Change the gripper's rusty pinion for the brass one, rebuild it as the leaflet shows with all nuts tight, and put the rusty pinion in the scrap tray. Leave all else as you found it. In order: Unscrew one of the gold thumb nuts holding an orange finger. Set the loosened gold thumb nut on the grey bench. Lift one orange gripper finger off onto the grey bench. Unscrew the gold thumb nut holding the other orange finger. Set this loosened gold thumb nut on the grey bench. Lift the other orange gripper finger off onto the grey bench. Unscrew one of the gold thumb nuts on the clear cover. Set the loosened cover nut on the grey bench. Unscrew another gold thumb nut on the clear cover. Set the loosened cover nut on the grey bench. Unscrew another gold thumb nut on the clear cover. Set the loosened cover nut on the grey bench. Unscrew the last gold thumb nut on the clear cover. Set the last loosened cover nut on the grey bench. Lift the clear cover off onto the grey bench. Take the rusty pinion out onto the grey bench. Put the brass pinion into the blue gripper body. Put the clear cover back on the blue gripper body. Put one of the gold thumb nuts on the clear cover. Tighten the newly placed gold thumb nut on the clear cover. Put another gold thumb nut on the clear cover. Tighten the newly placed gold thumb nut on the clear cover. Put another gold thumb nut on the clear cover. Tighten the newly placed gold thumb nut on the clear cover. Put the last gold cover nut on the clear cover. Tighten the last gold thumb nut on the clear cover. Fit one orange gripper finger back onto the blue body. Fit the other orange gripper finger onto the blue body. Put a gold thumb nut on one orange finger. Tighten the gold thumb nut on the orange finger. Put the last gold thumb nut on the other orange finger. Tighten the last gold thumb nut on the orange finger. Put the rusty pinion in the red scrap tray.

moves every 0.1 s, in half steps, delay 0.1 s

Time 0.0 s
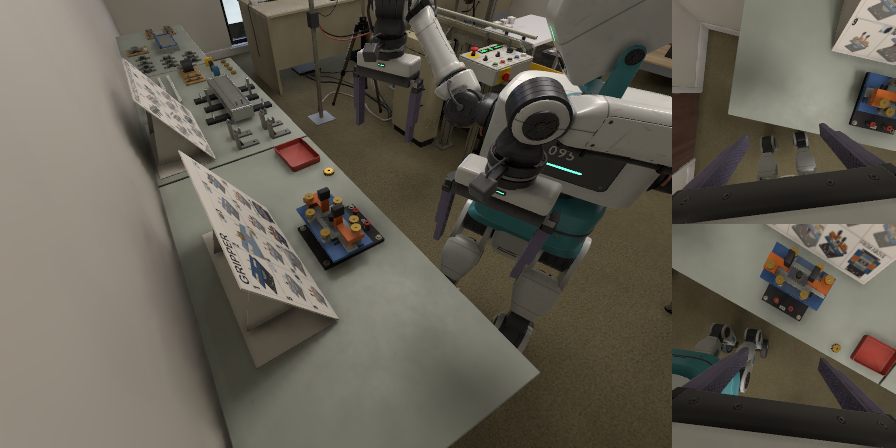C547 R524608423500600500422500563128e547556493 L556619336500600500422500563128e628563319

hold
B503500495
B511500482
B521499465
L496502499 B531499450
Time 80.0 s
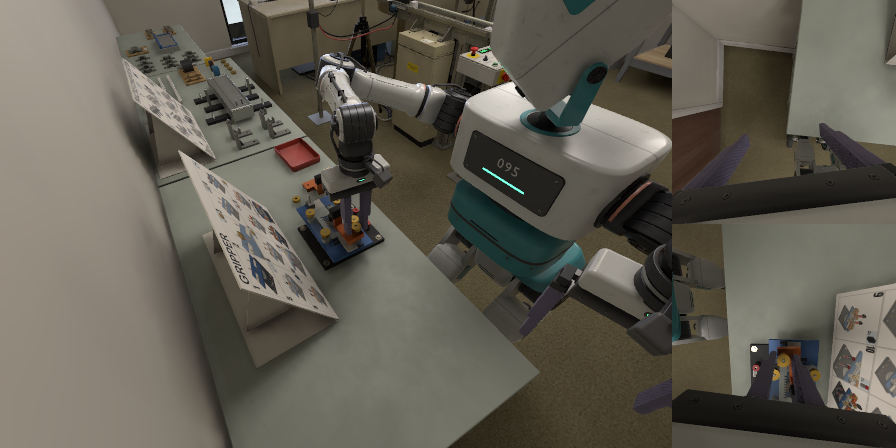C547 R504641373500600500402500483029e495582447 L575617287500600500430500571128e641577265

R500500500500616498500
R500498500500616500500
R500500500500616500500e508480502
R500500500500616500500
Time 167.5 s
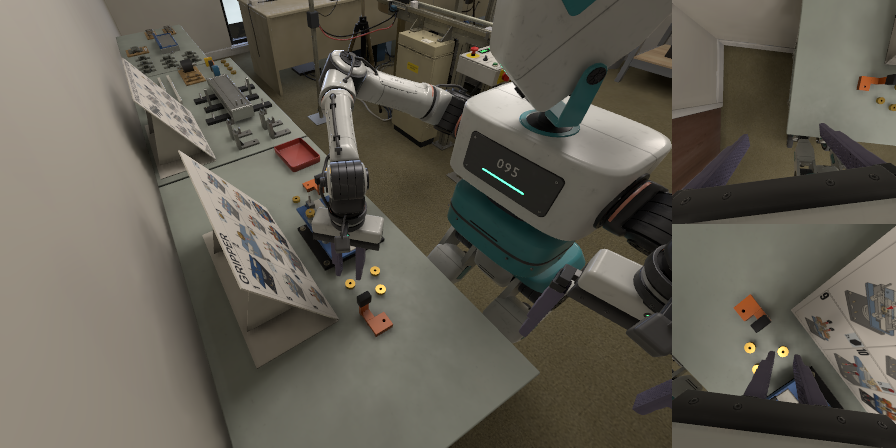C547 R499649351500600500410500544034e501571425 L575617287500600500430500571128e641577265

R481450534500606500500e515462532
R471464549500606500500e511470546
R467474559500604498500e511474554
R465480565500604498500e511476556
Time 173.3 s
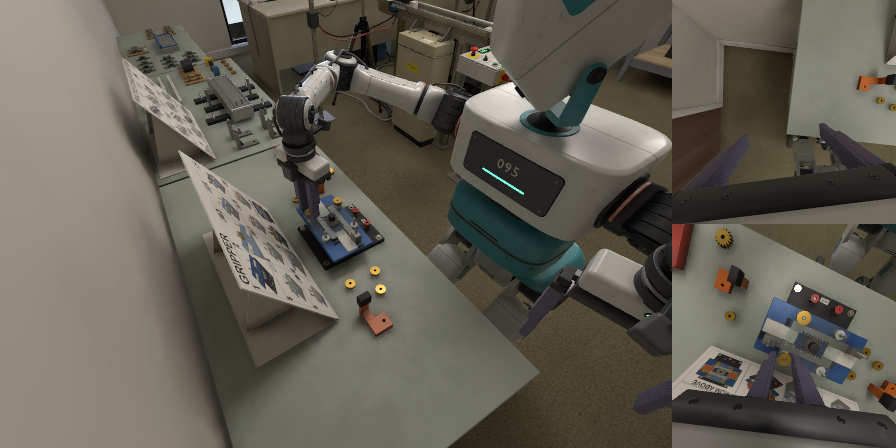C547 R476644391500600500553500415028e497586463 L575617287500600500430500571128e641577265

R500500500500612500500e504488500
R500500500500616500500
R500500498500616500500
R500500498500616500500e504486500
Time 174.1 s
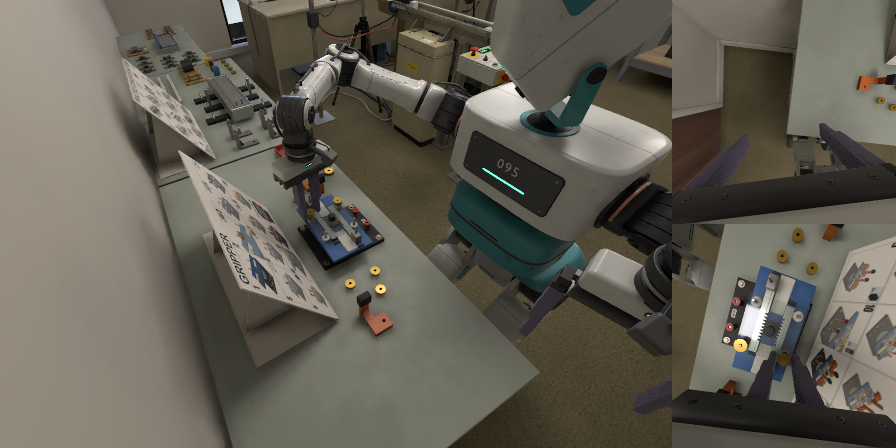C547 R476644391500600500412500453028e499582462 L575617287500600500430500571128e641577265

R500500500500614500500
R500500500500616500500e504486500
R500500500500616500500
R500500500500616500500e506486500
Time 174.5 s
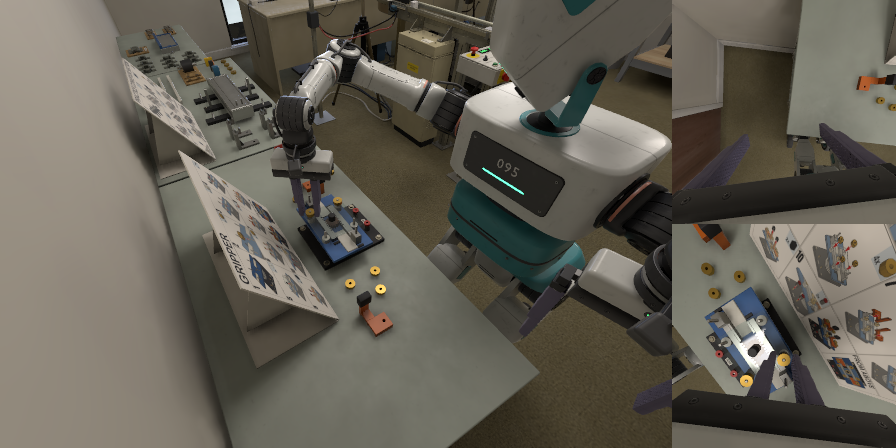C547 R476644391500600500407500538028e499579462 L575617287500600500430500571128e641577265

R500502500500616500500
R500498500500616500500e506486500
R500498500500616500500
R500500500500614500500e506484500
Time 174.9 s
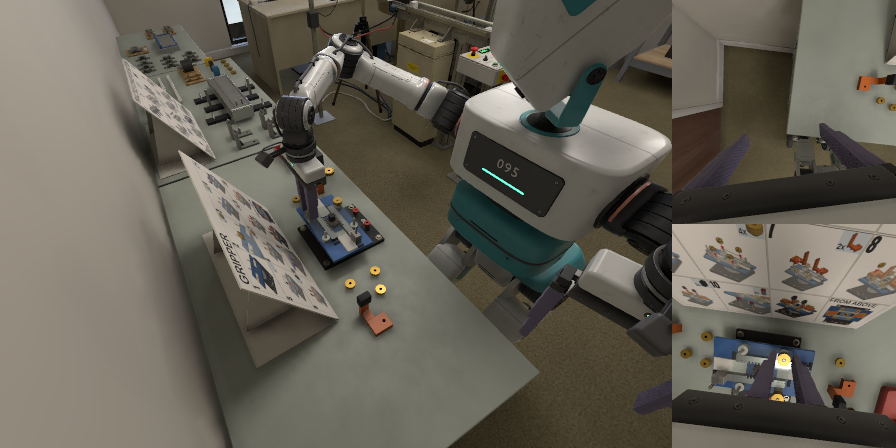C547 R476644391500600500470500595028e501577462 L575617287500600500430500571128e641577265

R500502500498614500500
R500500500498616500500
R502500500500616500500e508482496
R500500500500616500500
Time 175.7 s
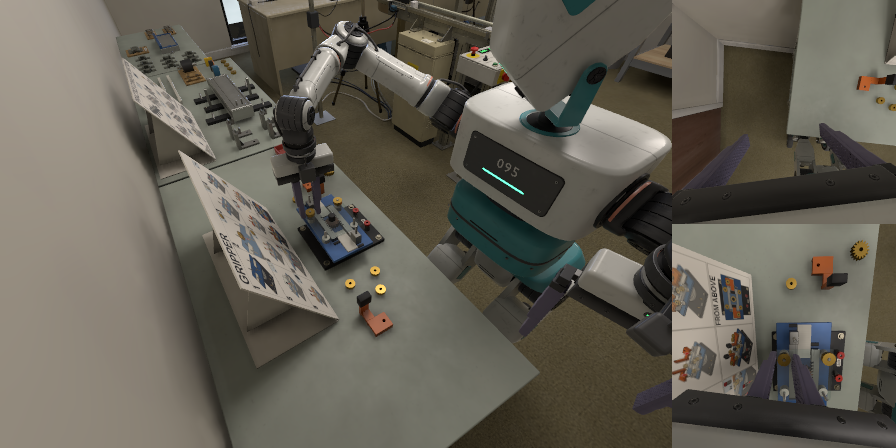C547 R476644391500600500596500527028e503570461 L575617287500600500430500571128e641577265

hold
R500500500500500500500
R500500500
R500500500500500500472
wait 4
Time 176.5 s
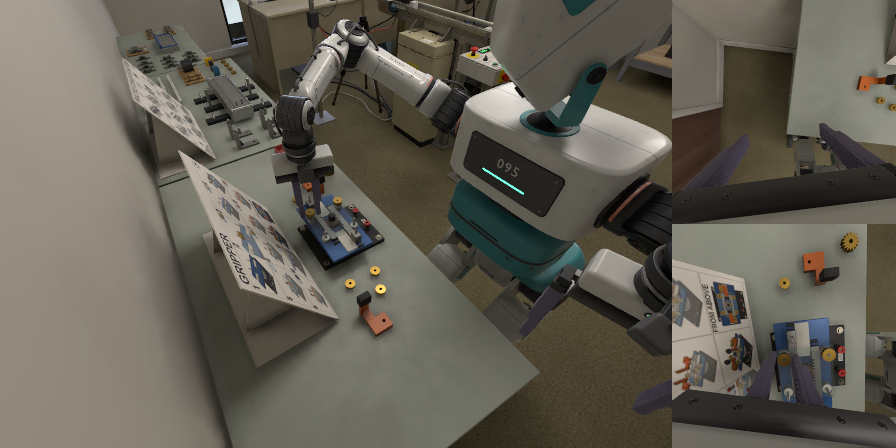C547 R476644391500600500597500526024e503570461 L575617287500600500430500571128e641577265

hold
R500500500500492500500
R500500500500454500500
R500500500500414500500e496512504
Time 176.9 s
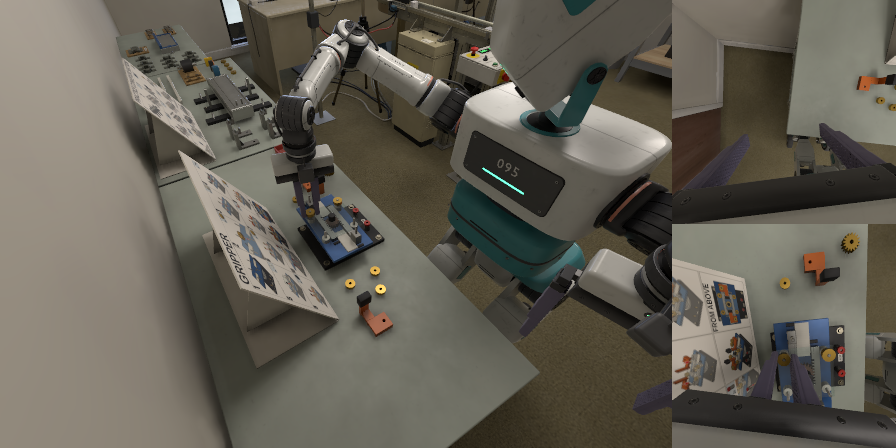C547 R476644391500600500595500532023e503571461 L575617287500600500430500571128e641577265

R500500500500396500500
R500500500500392500500
R500500500500392500500e494514504
R500500500500392500500
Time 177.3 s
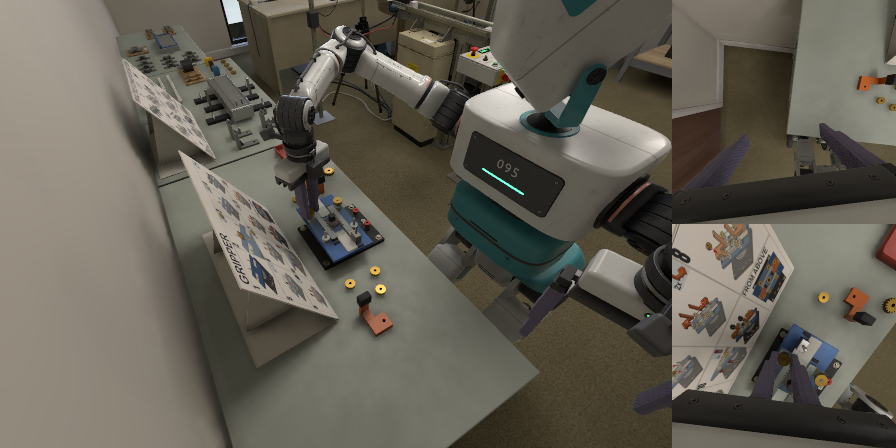C547 R476644391500600500544500590023e502574462 L575617287500600500430500571128e641577265

R500500500500392500500
R500500500500392500500e496510502
R500500500500392500500
R500500500500392500500
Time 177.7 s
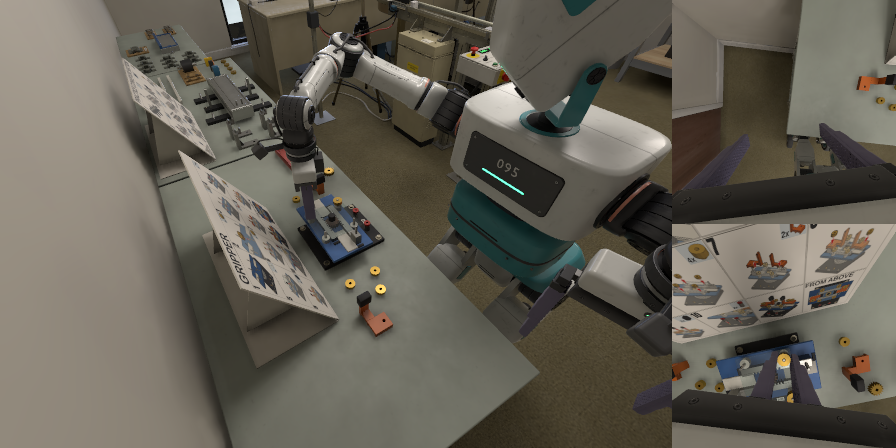C547 R476644391500600500465500594023e500577462 L575617287500600500430500571128e641577265

R500500500500392500500e496510500
R500500500500392500500
R500500500500392500500
R500500500500392500500e496510500
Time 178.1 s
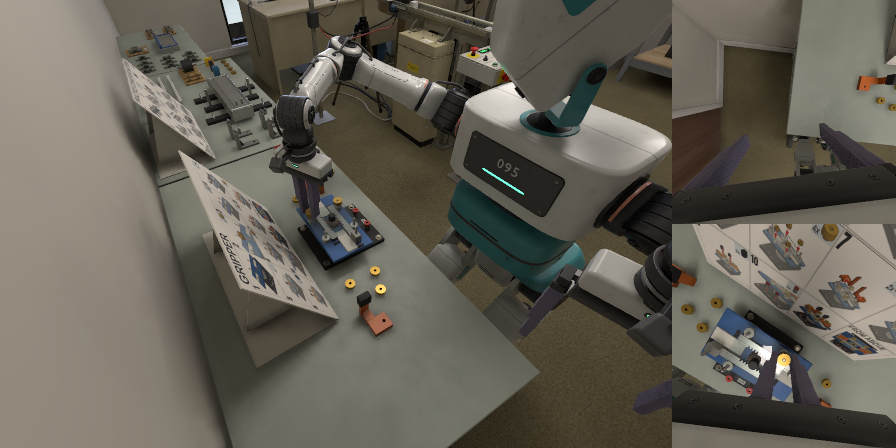C547 R476644391500600500404500529023e499580463 L575617287500600500430500571128e641577265

R500500500500392500500
R500500500500392500500
R500500500500392500500e498506500
R500500500500392500500
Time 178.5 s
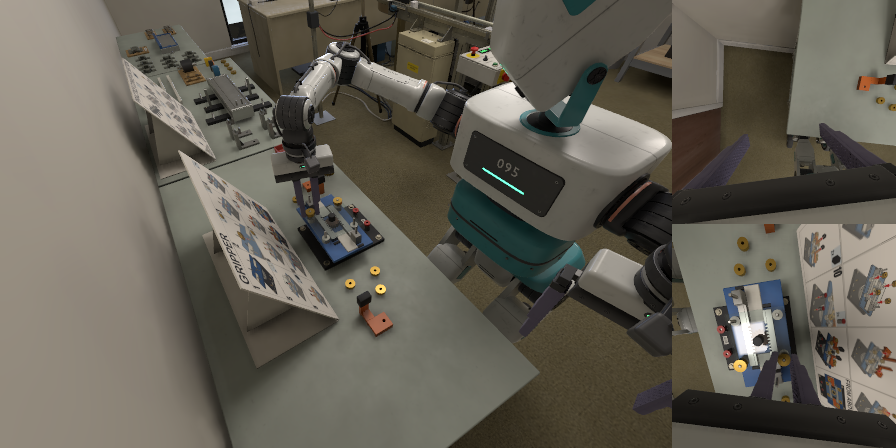C547 R476644391500600500414500449023e499582463 L575617287500600500430500571128e641577265

R500500500500392502500
R500500500500392500500e498508500
R500500500500392500500
R500500500500392500500
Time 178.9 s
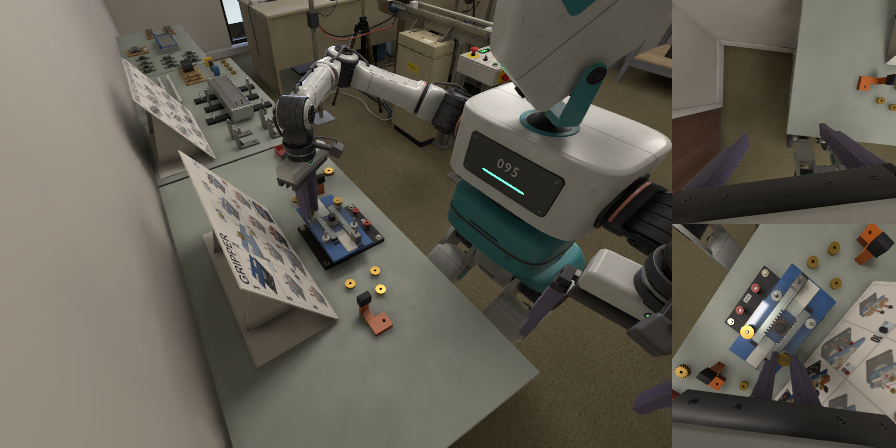C547 R476644391500600500478500402023e498584463 L575617287500600500430500571128e641578265

R500500500500392500500e498506500
R500500500500392500500
R500500500500392500500
R500500500500400500510e498506500
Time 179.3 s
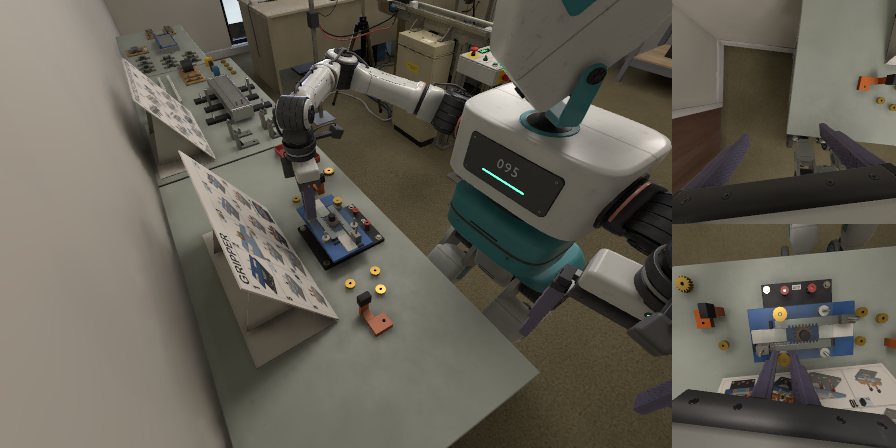C547 R476644391500600500547500412023e497587462 L575617287500600500430500571128e641577265

R500500500500438500506
R500500500500478500500
hold
R500500500500508500500
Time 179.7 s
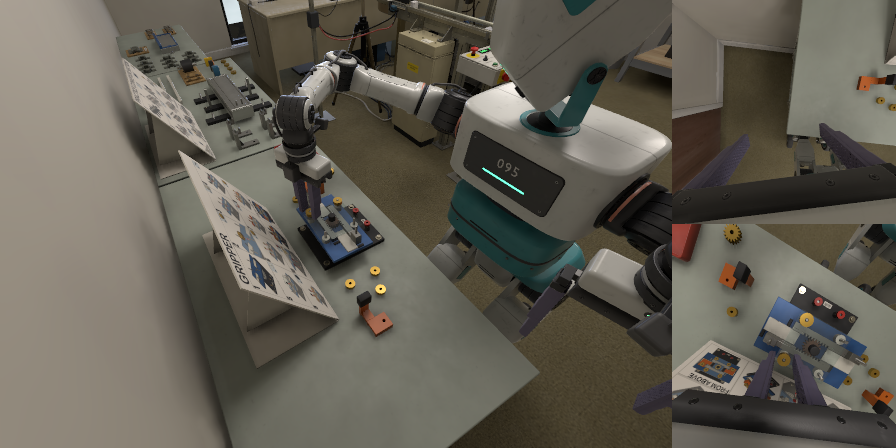C547 R476644391500600500577500436029e497587462 L575617287500600500430500571128e641577265

R500500500500550500500
R500500500500594500500e502492500
R500500500500614500500
R500500500500616500500e504488502
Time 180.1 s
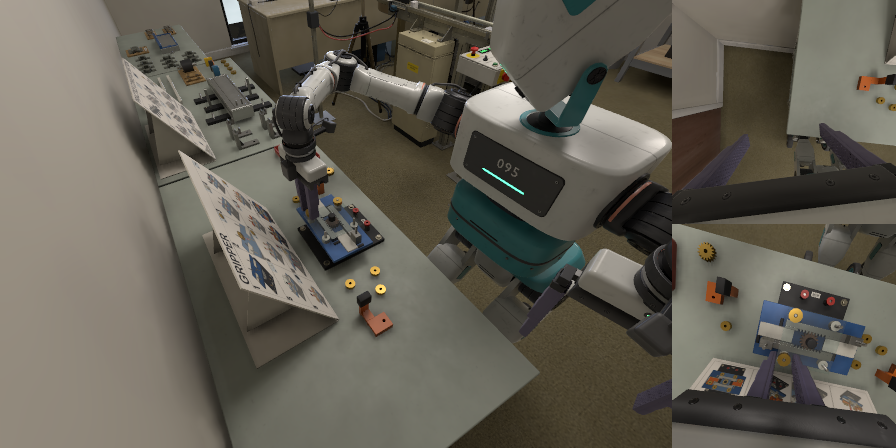C547 R476644391500600500529500404029e498586463 L575617287500600500430500571128e641577265

R500500500500616500500
R500500500500618500500
R500500500500618500500e504488500
R500500500500616500500
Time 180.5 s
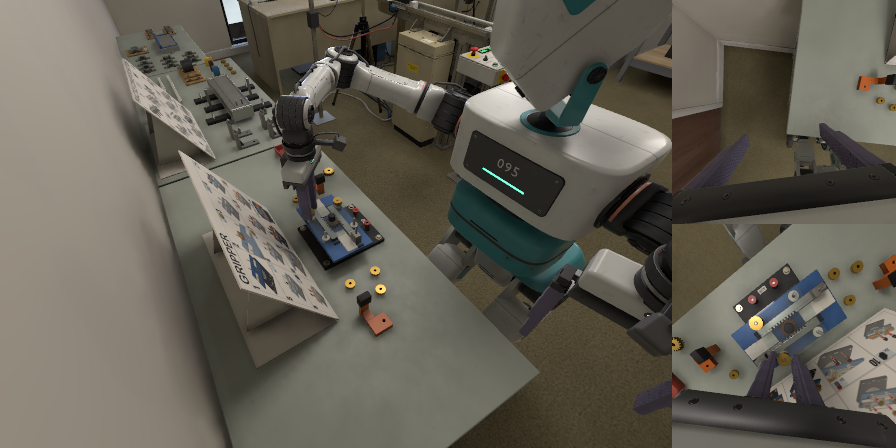C547 R476644391500600500453500412029e498583463 L575617287500600500430500571128e641577265

R500500500500616500500
R500500500500616500500e504488498
R500500500500618500500
R500500500500618500500e504486498
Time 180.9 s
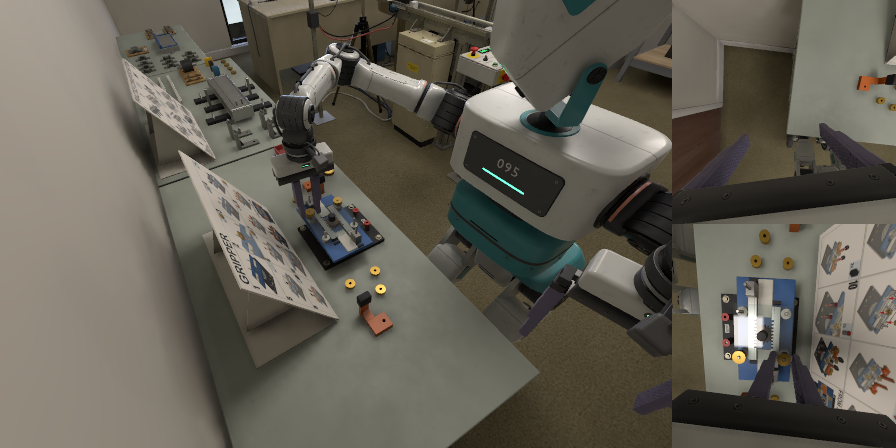C547 R476644391500600500402500480029e499581463 L575617287500600500430500571128e641577265

R500502500500616500500
R500500500500616500500
R502500500500616498500e506486498
R500500500500618500500
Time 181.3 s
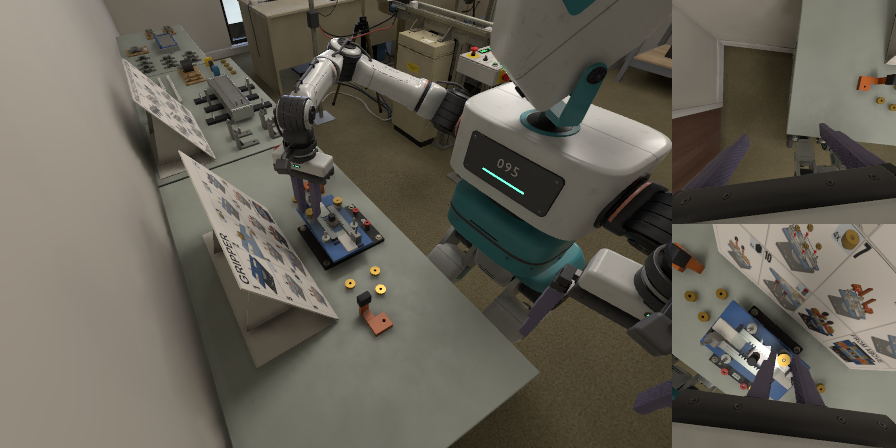C547 R476644391500600500430500571029e500578462 L575617287500600500430500571128e641577265

R500498500500618500500
R500500500500616500500e506484498
R500500500500616500500
R500500500498616500500e506482498
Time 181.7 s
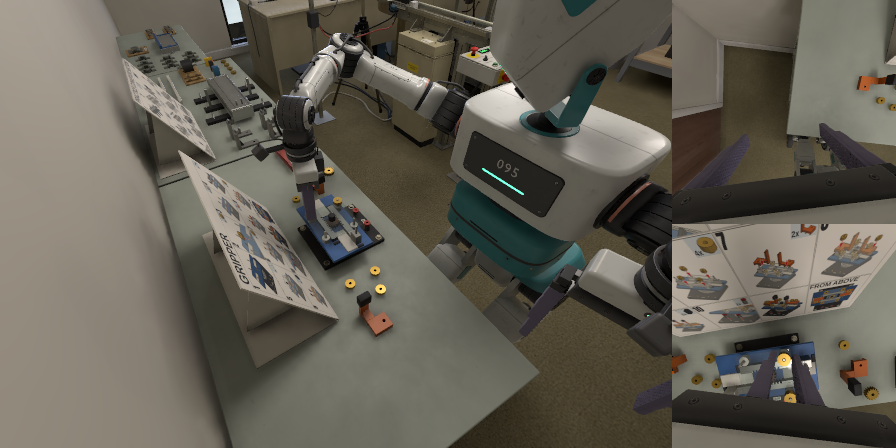C547 R476644391500600500500500600029e501575462 L575617287500600500430500571128e641577265

R500500500498616500500
R500500500500616500500
R500500500500618500500e508482494
R500500500500610500500
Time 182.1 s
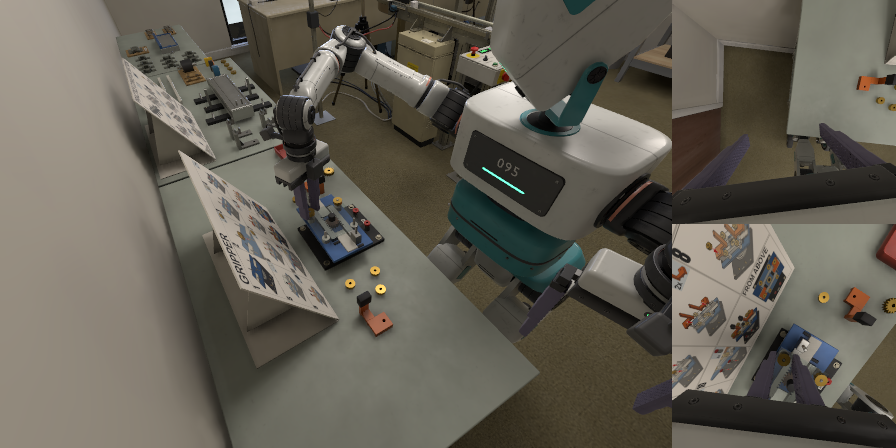C547 R476644391500600500577500563029e503572461 L575617287500600500430500571128e641577265

R500500500500568500500
hold
hold
hold
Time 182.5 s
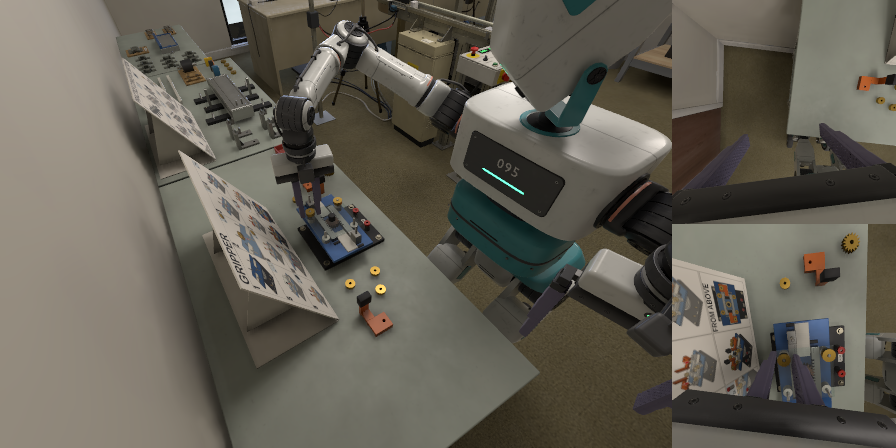C547 R476644391500600500596500527029e503571461 L575617287500600500430500571128e641577265

R500500500500500500471
hold
hold
hold
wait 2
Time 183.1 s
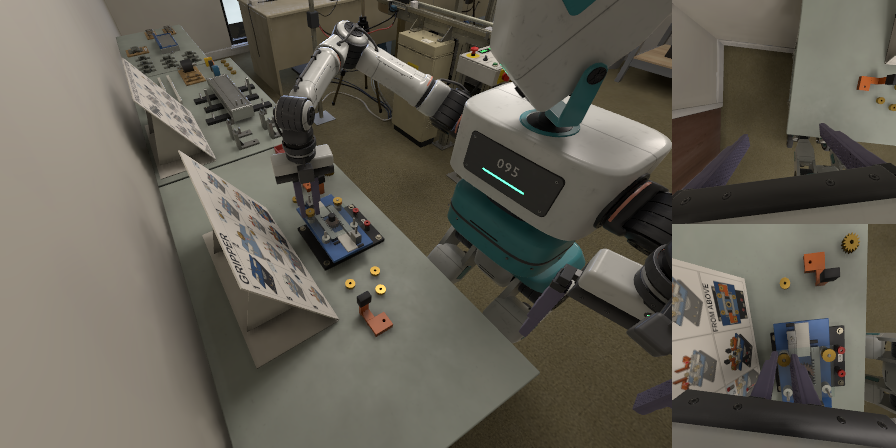C547 R476644391500600500596500527023e503571461 L575617287500600500430500571128e641577265

R500500500500476500500
R500498500500432500500e498508504
R500498500500402500500
R500500500500394500500
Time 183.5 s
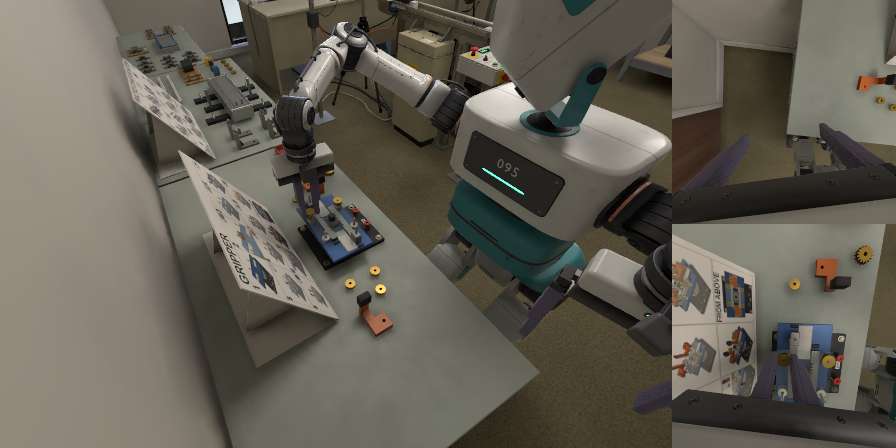C547 R476644391500600500576500565023e502572461 L575617287500600500430500571128e641578265

R500500500500392500500e494512504
R500498500500392500500
R500498500500392500500
R500498500500392500500e496512502
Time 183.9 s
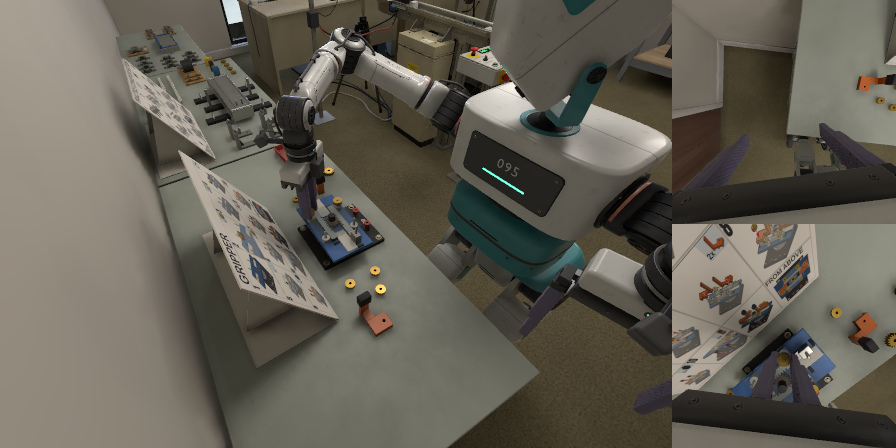C547 R476644391500600500515500599023e501576462 L575617287500600500430500571128e641577265

R500498500500392500500
R500500500500392500500
R500500500500392500500e496510500
R500498500500392500500
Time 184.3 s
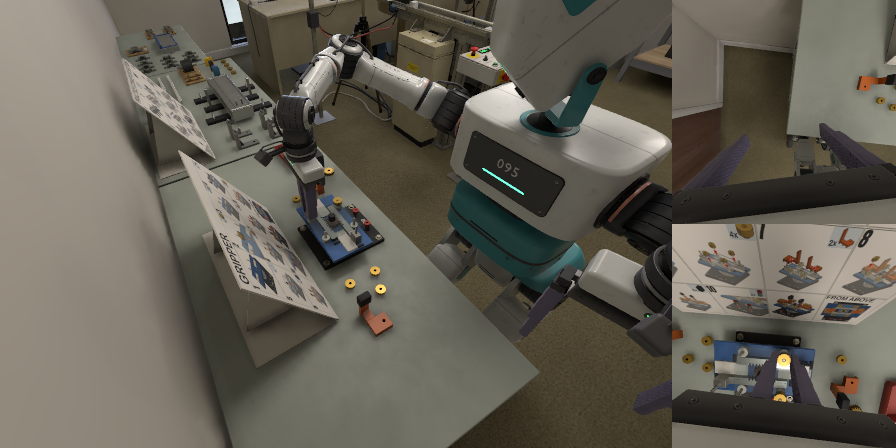C547 R476644391500600500438500578023e500579463 L575617287500600500430500571128e641577265

R500498500500392500500
R500498500500392500500e496508500
R500498500500392500500
R500500500500392500500
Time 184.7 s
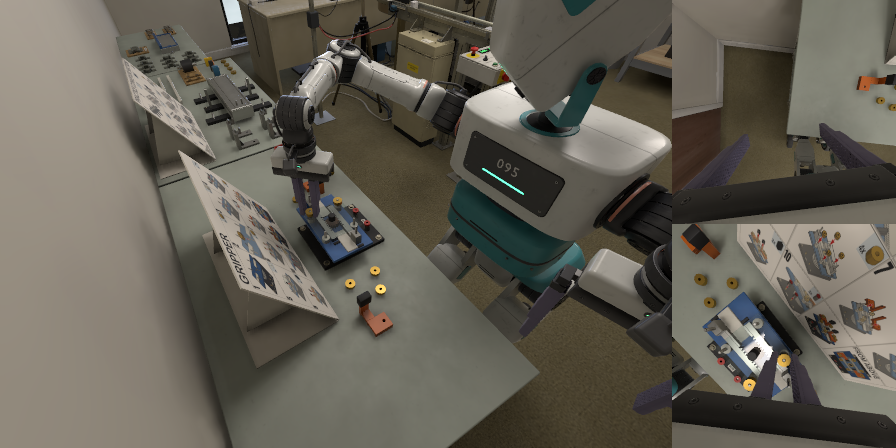C547 R476644391500600500400500498023e499581463 L575617287500600500430500571128e641577265

R500500500500392500500e498508500
R500500500500392500500
R500498500500392502500
R500498500500392500500e498506500
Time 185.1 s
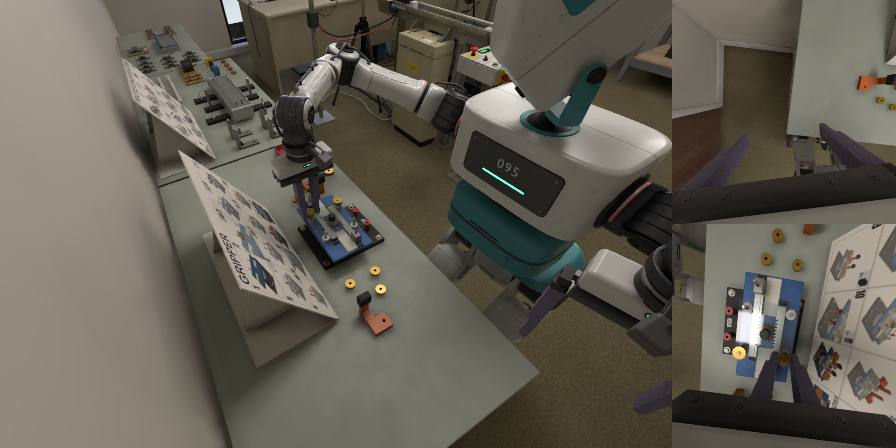C547 R476644391500600500426500433023e498584463 L575617287500600500430500571128e641577265

R500498500500392500500
R500500500500392502500
R500500500500392500500e498506500
R500500500500392500500
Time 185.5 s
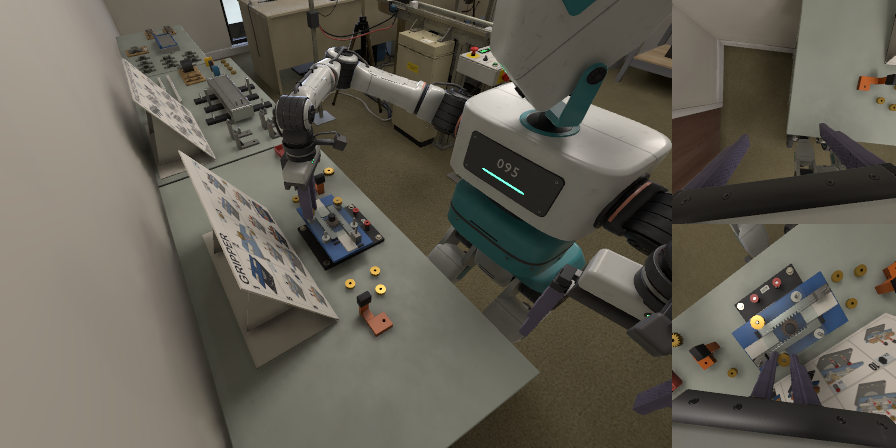C547 R476644391500600500499500400023e498585463 L575617287500600500430500571128e641577265

R500500500500392500500
R500498500500392500500e498508500
R500498500500416500510
R500500500500460500506
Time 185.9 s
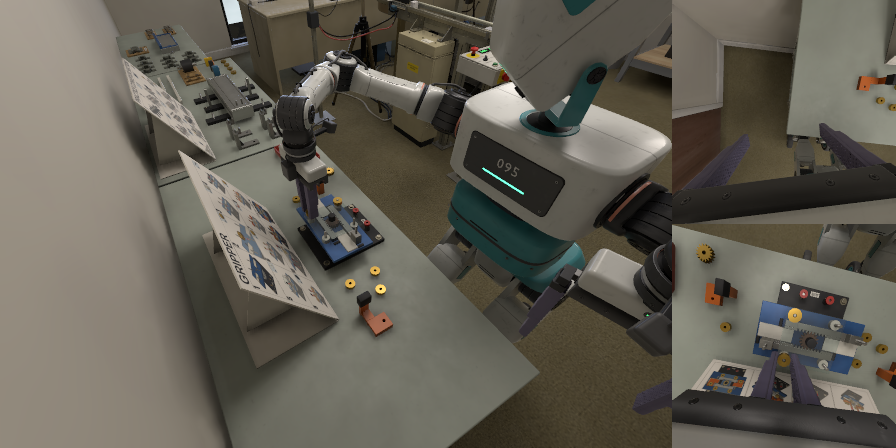C547 R476644391500600500571500429023e497587462 L575617287500600500430500571128e641577265

hold
hold
hold
hold
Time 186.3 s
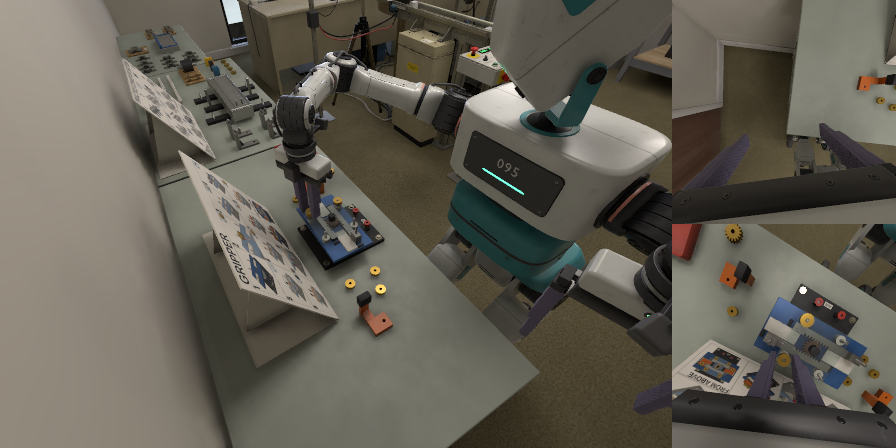C547 R476644391500600500577500436030e497587462 L575617287500600500430500571128e641577265

hold
hold
R500500500500526500500
R500500500500574500500e502490498
R500500500500606500500
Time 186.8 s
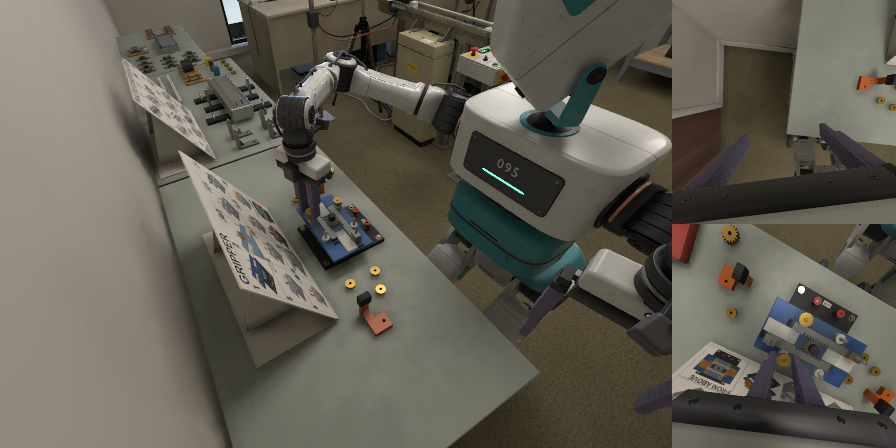C547 R476644391500600500558500419029e497586462 L575617287500600500430500571128e641577265

R500498500500616500500
R500500500500616500500e504490502
R500500500500616500500
R500500500500616500500e504488500
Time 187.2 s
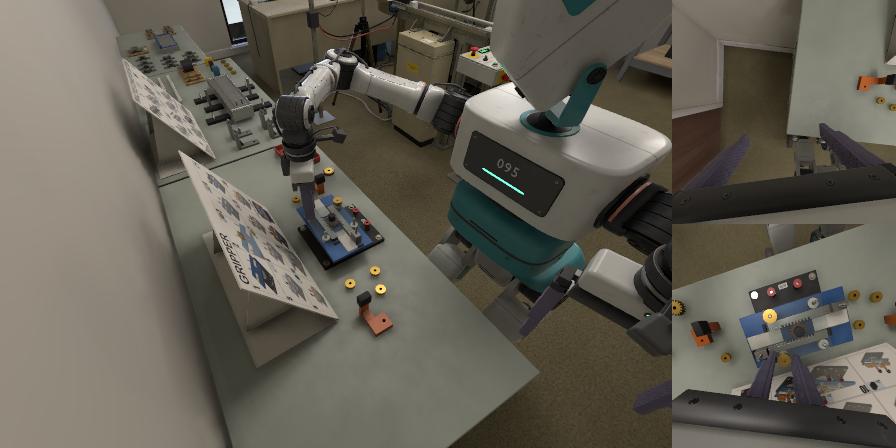C547 R476644391500600500486500401029e498584463 L575617287500600500430500571128e641577265

R500500500500618500500
R500500500500618500500
R500500500500616500500e504486498
R500500500500616500500
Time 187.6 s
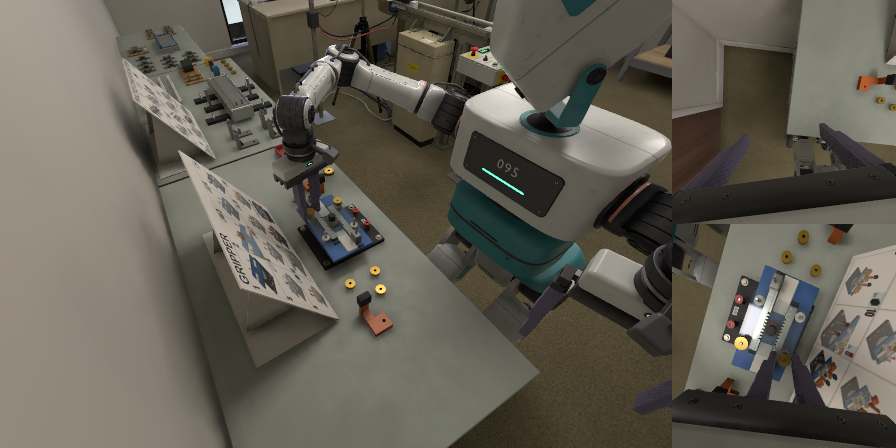C547 R476644391500600500414500449029e499582463 L575617287500600500430500571128e641577265

R500500500500616500500
R500502500500618500500e504486498
R500500500500618500500
R500498500500616500500
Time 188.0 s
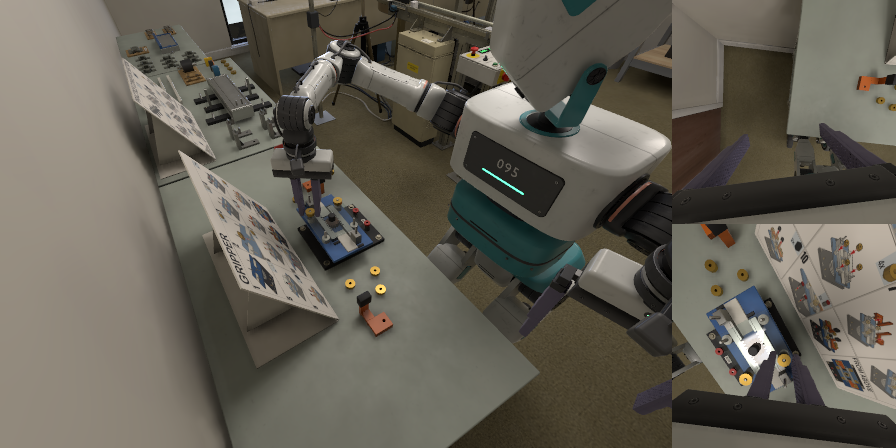C547 R476644391499600500406500535029e500579463 L575617287500600500430500571128e641577265

R500500500500616500500e504488498
R500500500500618500500
R500500500498618500500e506484498
R500500500498616500500
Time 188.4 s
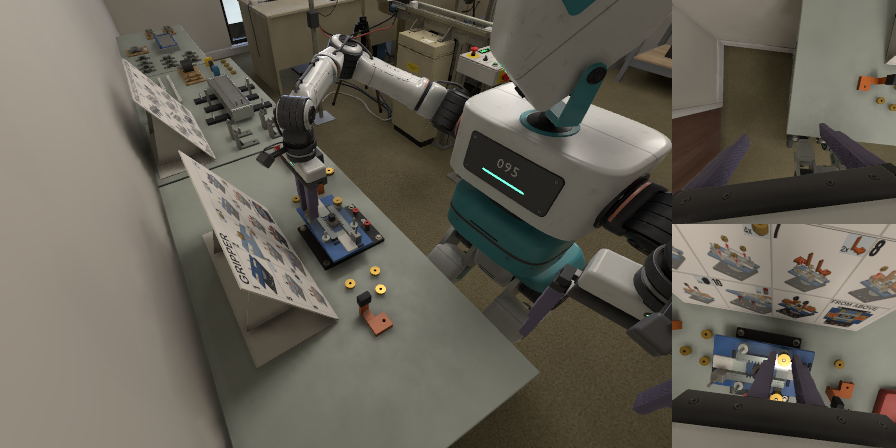C547 R476644391500600500468500595029e501577462 L575617287500600500430500571128e641577265

R500500500500616500500e506484498
R500500500500616500500
R500500500498616500500e508484498
R502500500498618500500
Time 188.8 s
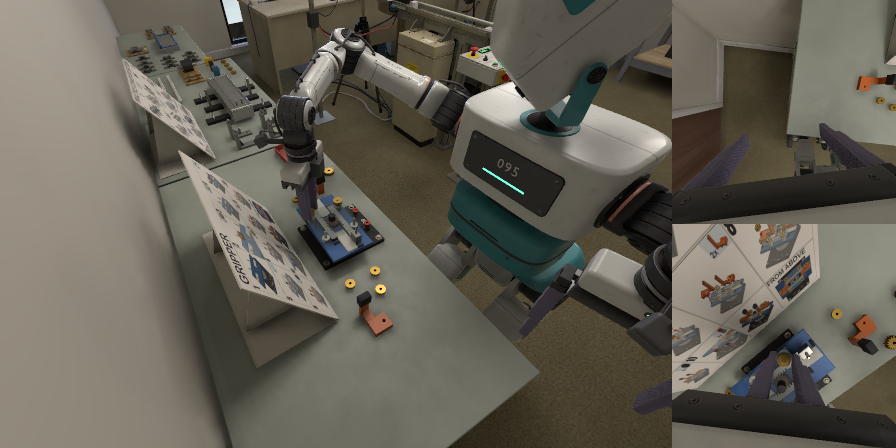C547 R476644391499600500552500585029e502573462 L575617287500600500430500571128e641577265

R500498500500618500500
R500500500500590500500e506484494
R500502500500542500500
R500500500500510500500
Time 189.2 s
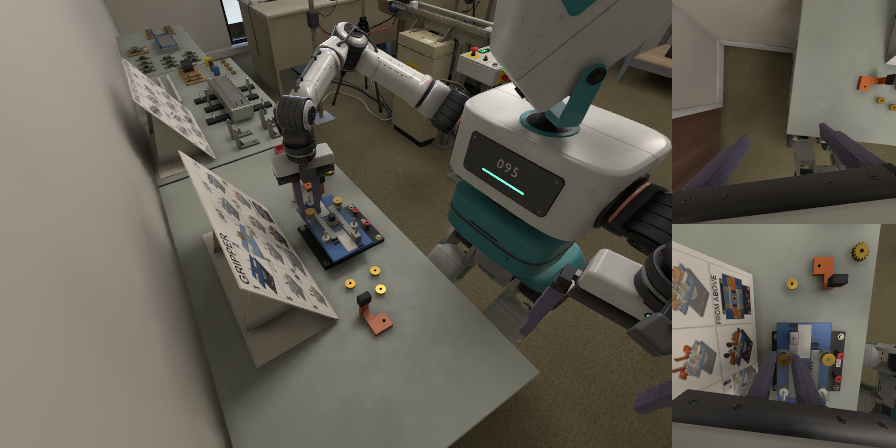C547 R476644391500600500596500528029e503570461 L575617287500600500430500571128e641577265

hold
hold
R500500500500500500471
hold
hold
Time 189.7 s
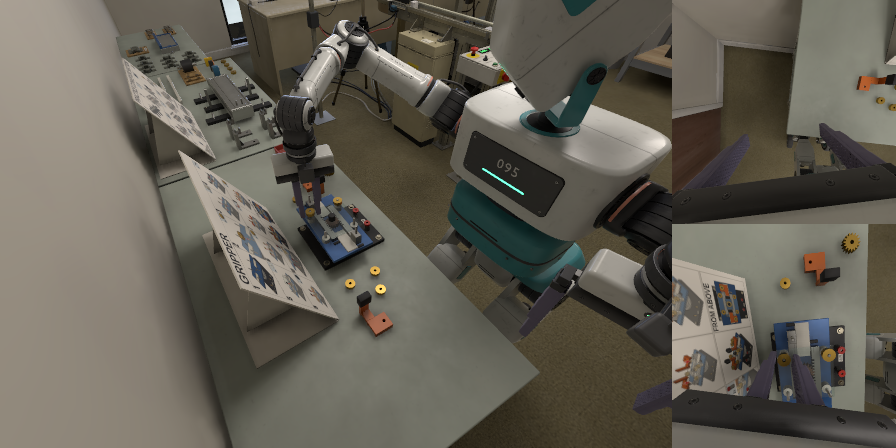C547 R476644391500600500596500527023e503570461 L575617287500600500430500571128e641577265

hold
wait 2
R500500500500476500500
R500500500500432500500
R500500500500402500500e494514506
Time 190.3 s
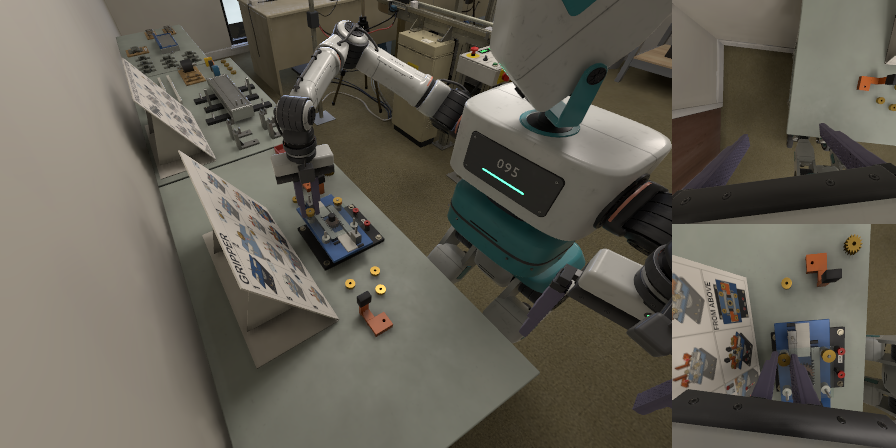C547 R476644391500600500592500540022e503572461 L575617287500600500430500571128e641577265

R500500500500394498500
R500500500500392500500
R500500500500392500500e496512502
R500500500500392500500
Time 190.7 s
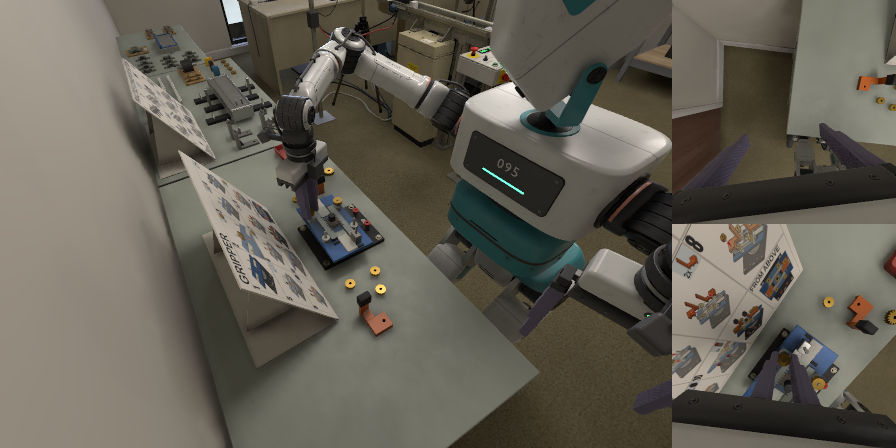C547 R476644391500600500534500594022e501575462 L575617287500600500430500571128e641577265

R500500500500392500500
R500500500500392500500e496508500
R500500500500392500500
R500500500500392500500
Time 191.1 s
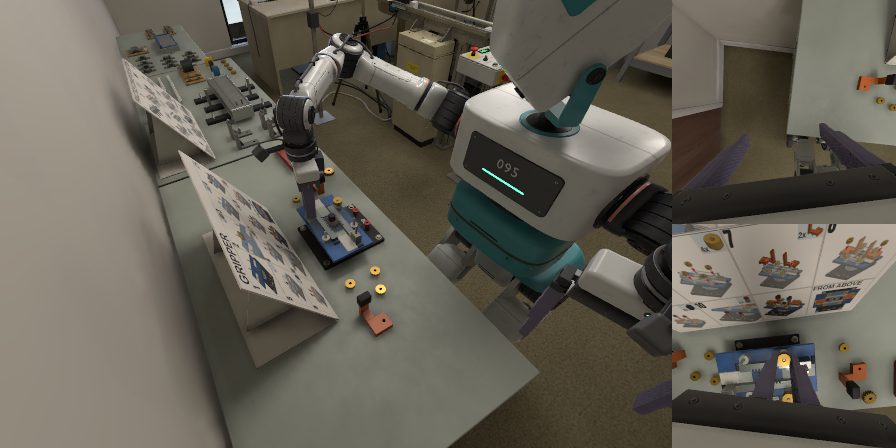C547 R476644391500600500455500589021e500578463 L575617287500600500430500571128e641577265

R500500500500392500500
R500500500500392500500e496508500
R500500500500392500500
R500500500500392500500
